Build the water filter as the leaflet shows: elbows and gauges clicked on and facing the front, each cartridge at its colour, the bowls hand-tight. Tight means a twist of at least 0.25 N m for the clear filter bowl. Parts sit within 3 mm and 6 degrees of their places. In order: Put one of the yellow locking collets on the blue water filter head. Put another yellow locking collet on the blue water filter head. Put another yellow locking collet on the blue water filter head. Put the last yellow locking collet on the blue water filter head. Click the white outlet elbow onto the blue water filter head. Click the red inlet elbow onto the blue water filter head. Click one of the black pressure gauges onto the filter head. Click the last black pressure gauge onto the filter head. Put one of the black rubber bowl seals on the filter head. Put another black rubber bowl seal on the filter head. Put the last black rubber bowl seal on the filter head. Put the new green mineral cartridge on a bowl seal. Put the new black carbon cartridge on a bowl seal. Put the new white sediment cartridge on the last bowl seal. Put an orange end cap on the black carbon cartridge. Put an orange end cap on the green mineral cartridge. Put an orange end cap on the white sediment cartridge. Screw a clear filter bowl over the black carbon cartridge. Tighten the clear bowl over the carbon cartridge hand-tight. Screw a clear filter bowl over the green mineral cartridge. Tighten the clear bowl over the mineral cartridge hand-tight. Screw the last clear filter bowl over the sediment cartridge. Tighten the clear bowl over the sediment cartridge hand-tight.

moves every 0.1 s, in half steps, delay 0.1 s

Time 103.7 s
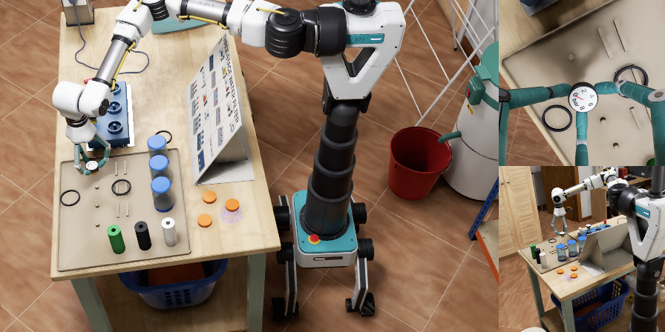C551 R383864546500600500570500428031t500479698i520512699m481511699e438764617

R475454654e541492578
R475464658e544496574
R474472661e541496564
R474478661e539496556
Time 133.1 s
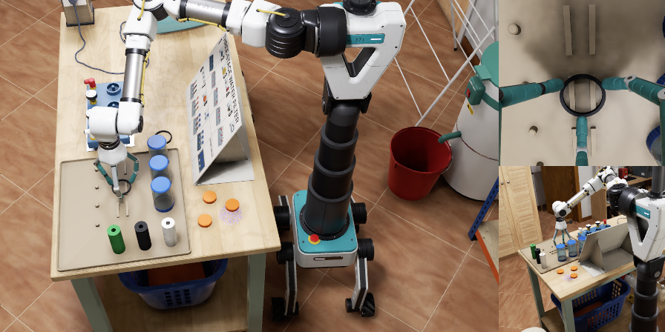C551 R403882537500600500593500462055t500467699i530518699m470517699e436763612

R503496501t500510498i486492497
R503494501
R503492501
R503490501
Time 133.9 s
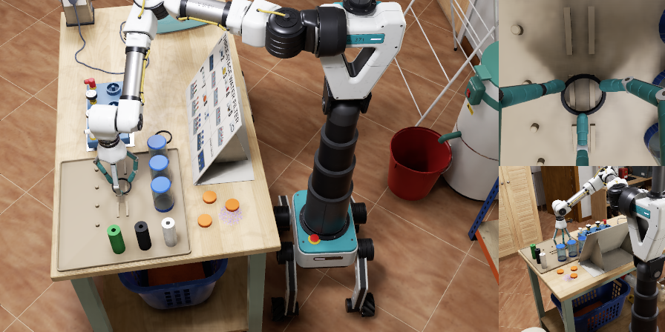C551 R404880537500600500593500462049t500469698i527516699m474516698e436763613

R496448543500508500500
R489444574500514500500e526486558
R481448605500520500500e537486580
R475452633502526499500e547486588
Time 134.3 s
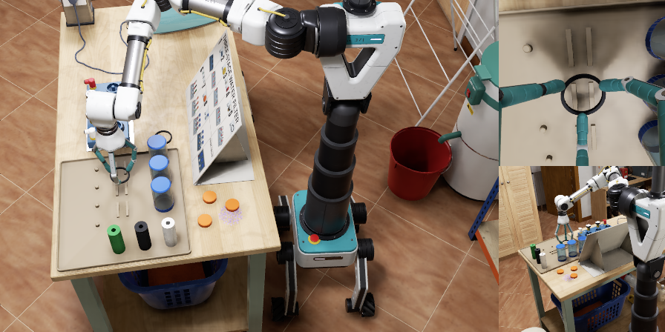C551 R402872544500600499591500458049t500469698i527516699m474516699e439761619

R471456651500530500500e557478595
R471464660500532500500e561478590
R469468663500532500500e562482583
R469472663502532499500e558486571
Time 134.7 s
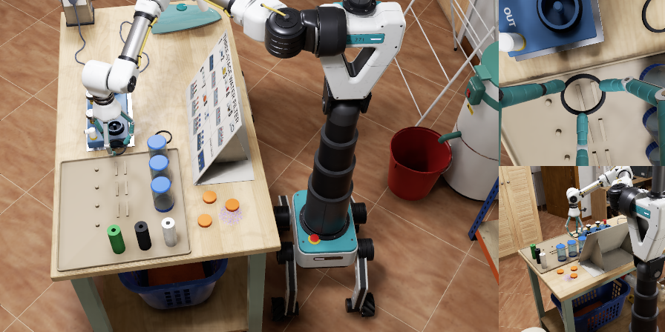C551 R397866568500600499583500444049t500469698i527516699m474516699e448757635

R469476663502532499500e557492565
R469482663502532499500e550488553
R471490655502530499500e537470532
R474498643503526501500e518442504
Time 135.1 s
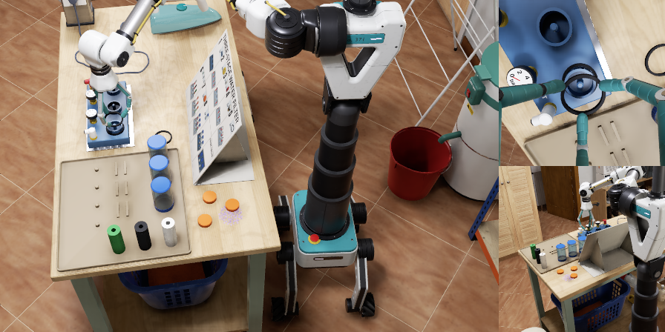C551 R392862594500600499571499430049t500469698i527516699m474516699e459754648

R479508615503522501500e500436482
R483518584501516502500e488448473
R491524552501510502500e479468468
R496524527e475484470
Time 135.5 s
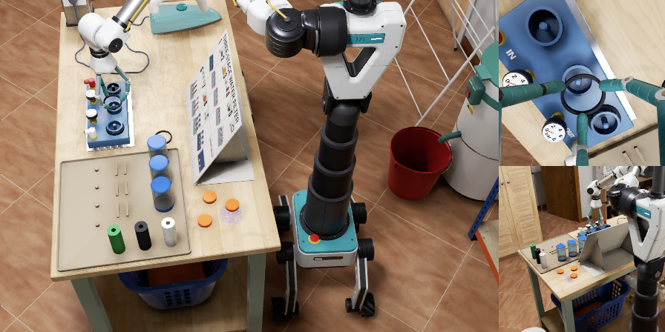C551 R388864613500600500563500422049t500469698i527516699m474516699e462745648

R499518512e476490472
R503512501e476492472
R502506499e482496478
Re485502485
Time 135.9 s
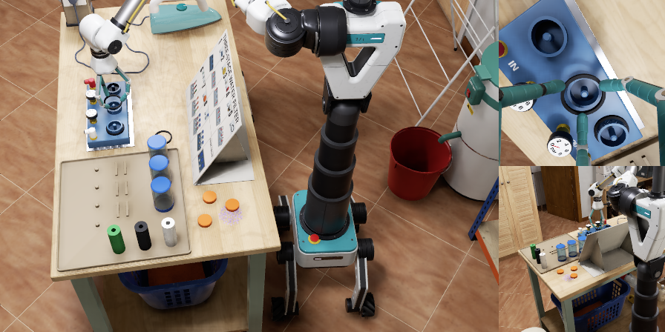C551 R388868615500600500562500421049t500469698i527516699m474516699e459741644

hold
hold
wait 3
R504496495
hold
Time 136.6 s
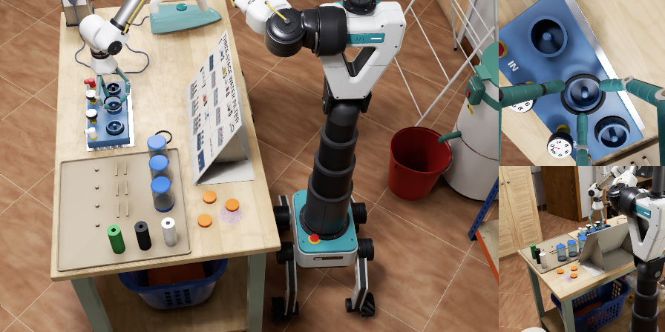C551 R388868615500600500562500421049t500469698i527516699m474516699e459740643

hold
hold
R499500498491502491500
R497504499484502483500
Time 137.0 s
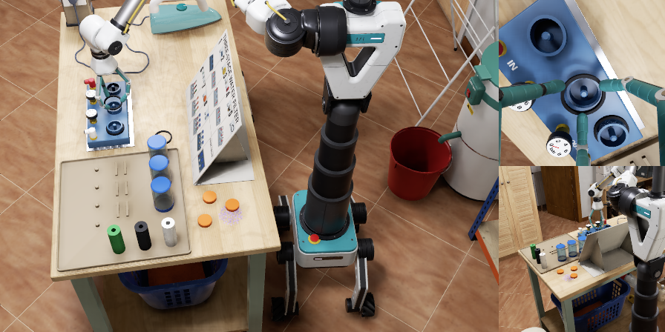C551 R388868615500600500562500421049t500469698i527516699m474516699e459740643

R497506499482500482500
R499508498
R504508498495500494500
R505508497
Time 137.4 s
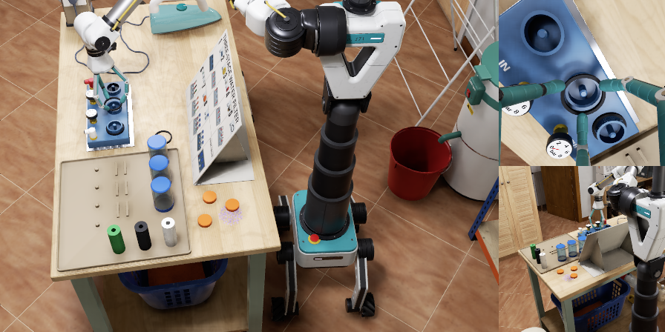C551 R387869615508599492561489422049t500469698i527516699m474516699e458746645

R505508497
R504506498
R502506499
R502506499
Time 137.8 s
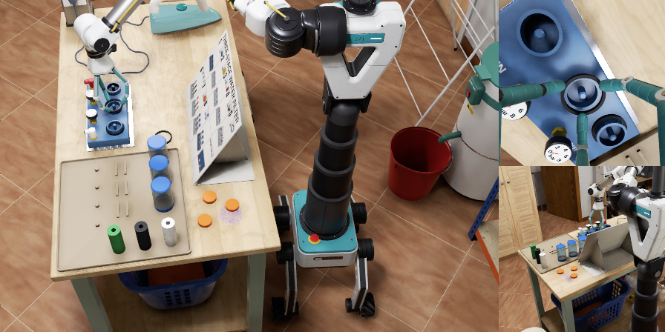C551 R388871615509599491561488421049t500469698i527516699m474516699e457748645

hold
hold
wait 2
R504502498
R504508498
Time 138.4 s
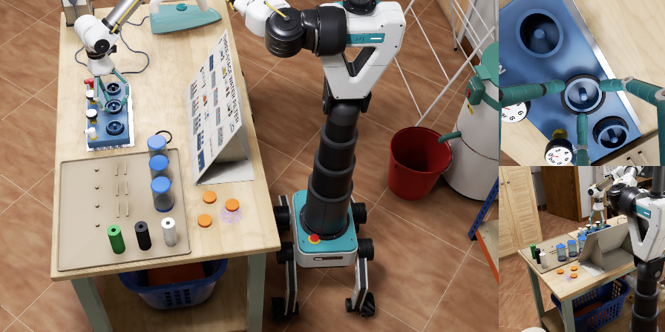C551 R388872615509599491561488421049t500469698i527516699m474516699e457748644

R504512498
R503512496
R503510496
R503508496
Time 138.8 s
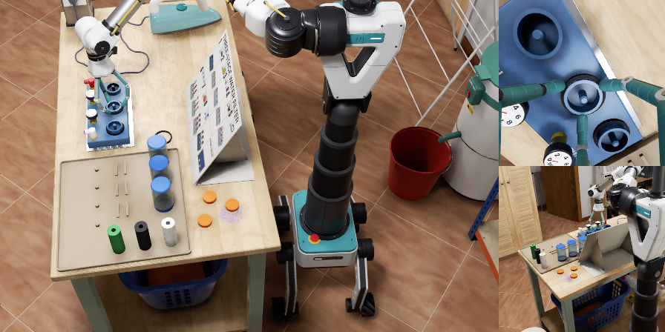C551 R388874615509599491561488421049t500469698i527516699m474516699e456750644

hold
R504504498
hold
hold
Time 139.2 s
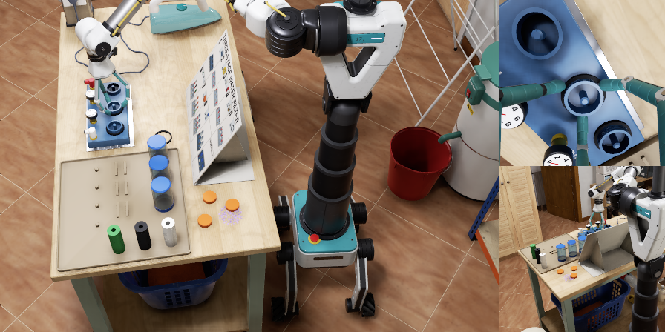C551 R388875615508599492561488421048t500469698i527516699m474516699e456750644

R504502498t500504500i494497499m505497499
Rt500499500i499500500m500499500
R503500496i501500500m499500500
R503498496t500498500i502501500m498501500
Rt500497500i502501500m498501500
R504496498t500497500i503502500m497502500
R504490498t500491501i506503500m493504500
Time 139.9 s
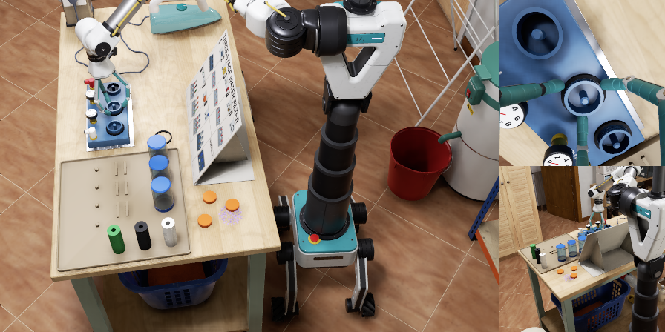C551 R388875615508599492561488421052t500468698i529517699m473517699e456750644

R504482498t500489501m493504500
R512468493t500491501i504502500
R524454485501502502500t500499501m497501501e503454489
R552450470504504503500e504408469
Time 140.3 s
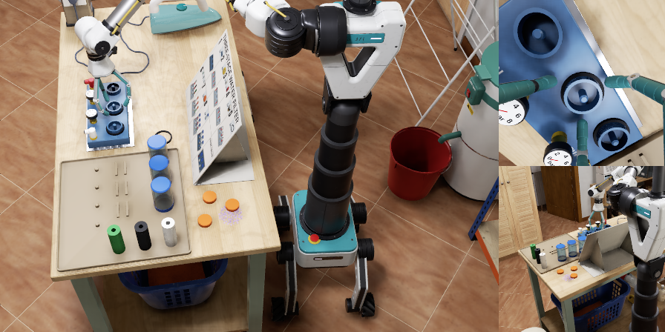C551 R388873614509599492561488421069t500457699i535520699m466521699e457749644

R581454453505506504500e499370437
R610468438507508505500e496360416
R630484429508510507500e498372406
R639498425508512507500e494388395
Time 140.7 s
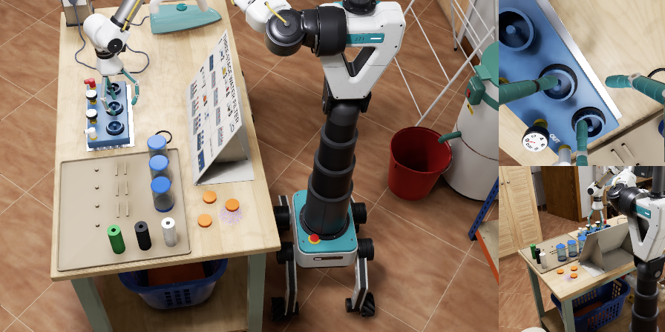C551 R398866608506600494559492420070t500458700i535520699m464521700e458730637

R640508422506512508500e485406372
R621514434505510504500e475432366
R595518448504508503500e471460380
R571522463501508502500e472486408
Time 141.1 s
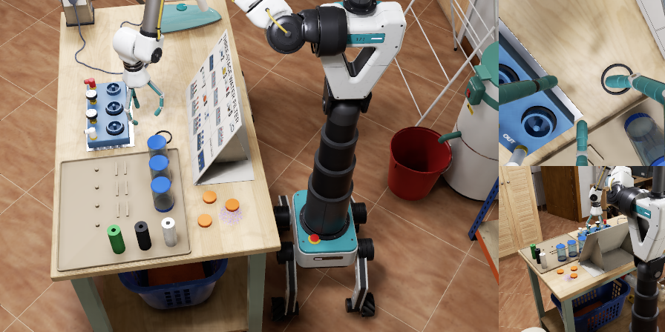C551 R418866597501600499554498416070t500458700i535520699m464521700e457711617

R557524470501506502500
R549532477
R541536479
R527532488498502501500
